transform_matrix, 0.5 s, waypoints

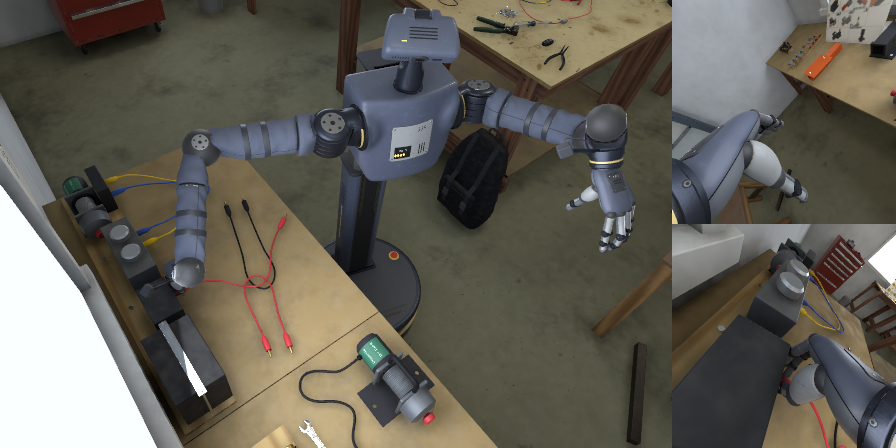R 194 -705 65, 3 -6 -100, -98 -21 -2, 8, tips 12 33 124, 25 55 125, 5 57 124, -10 43 56, -22 42 51. L 586 173 460, 0 0 -100, -100 0 0, 96, tips 15 12 123, 21 -106 124, 4 -106 125, -13 -107 122, -28 -104 102. Base. Camera 962 -593 1248, -56 26 -79, 36 93 5
right matrix: 0.212 -0.977 0.034 0.194 -0.975 -0.213 -0.064 -0.705 0.070 -0.020 -0.997 0.065; gripper: 0.008; thumb: 0.012 0.033 0.124; index: 0.025 0.055 0.125; middle: 0.005 0.057 0.124; ring: -0.010 0.043 0.056; little: -0.022 0.042 0.051
left matrix: 0.000 -1.000 0.000 0.586 -1.000 0.000 -0.002 0.173 0.002 0.000 -1.000 0.460; gripper: 0.096; thumb: 0.015 0.012 0.123; index: 0.021 -0.106 0.124; middle: 0.004 -0.106 0.125; ring: -0.013 -0.107 0.122; little: -0.028 -0.104 0.102
base: 0.000 0.000 0.000

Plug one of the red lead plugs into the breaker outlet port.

right matrix: 0.215 -0.976 0.036 0.196 -0.974 -0.217 -0.069 -0.713 0.075 -0.020 -0.997 0.063; gripper: 0.000; thumb: 0.024 0.064 0.110; index: 0.020 0.038 0.116; middle: 0.005 0.048 0.120; ring: -0.010 0.044 0.056; little: -0.021 0.042 0.051
left matrix: 0.000 -1.000 0.000 0.586 -1.000 0.000 0.000 0.170 0.000 0.000 -1.000 0.461
